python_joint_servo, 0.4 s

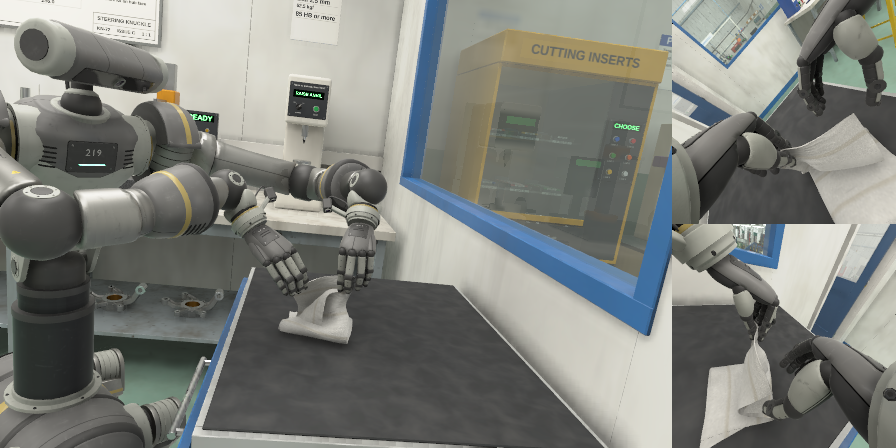R joints 96 0 -86 103 -148 88 -64, 560 211 105, 10 43 -90, 99 -15 4, 48, tips 12 9 105, 17 69 105, 3 69 105, -11 70 102, -23 72 92. L joints 84 65 -59 97 101 -63 -34, 634 274 108, 3 -5 -100, -53 84 -6, 0, tips 13 -36 105, 19 -47 107, 5 -46 108, -11 -38 102, -23 -40 92. Torso joints 191. Camera 1139 -380 383, -63 75 -20, 75 65 12
right.servo_j([1.679, 0.006, -1.493, 1.793, -2.581, 1.539, -1.120])
right.gripper.move(0.048)
right.move_thumb(0.012, 0.009, 0.105)
right.move_index(0.017, 0.069, 0.105)
right.move_middle(0.003, 0.069, 0.105)
right.move_ring(-0.011, 0.070, 0.102)
right.move_little(-0.023, 0.072, 0.092)
left.servo_j([1.461, 1.141, -1.030, 1.688, 1.767, -1.104, -0.587])
left.gripper.move(0.000)
left.move_thumb(0.013, -0.036, 0.105)
left.move_index(0.019, -0.047, 0.107)
left.move_middle(0.005, -0.046, 0.108)
left.move_ring(-0.011, -0.038, 0.102)
left.move_little(-0.023, -0.040, 0.092)
torso.move(0.191)

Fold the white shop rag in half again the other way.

right.servo_j([1.683, -0.043, -1.572, 1.706, -2.582, 1.517, -0.966])
right.move_index(0.017, 0.070, 0.105)
right.move_ring(-0.011, 0.071, 0.102)
right.move_little(-0.023, 0.071, 0.092)
left.servo_j([1.462, 1.140, -1.030, 1.687, 1.767, -1.105, -0.587])
left.move_thumb(0.019, -0.075, 0.082)
left.move_index(0.015, -0.021, 0.094)
left.move_middle(0.004, -0.031, 0.099)
